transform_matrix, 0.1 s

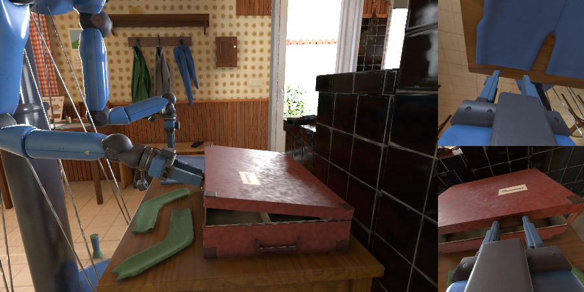R 471 -228 145, 92 0 -40, 0 -100 0, 50. L 321 358 101, 0 0 -100, 0 -100 0, 50. Base. Camera 502 -858 388, 5 97 -24, 100 -6 -2
right matrix: 0.399 -0.003 0.917 0.471 -0.002 -1.000 -0.002 -0.228 0.917 -0.001 -0.399 0.145; gripper: 0.050
left matrix: 1.000 -0.003 -0.002 0.321 -0.003 -1.000 -0.003 0.358 -0.002 0.003 -1.000 0.101; gripper: 0.050
base: 0.000 0.000 0.000

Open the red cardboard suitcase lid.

right matrix: 0.406 0.006 0.914 0.479 0.008 -1.000 0.004 -0.227 0.914 0.005 -0.406 0.178; gripper: 0.040
